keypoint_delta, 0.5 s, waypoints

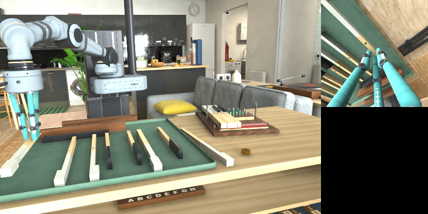R -405 225 701, 0 100 0, -97 0 -25, 20. Base. Camera 303, -1 21 98, 100 4 0

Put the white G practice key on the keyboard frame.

R501496500490500499509501504 B500500500
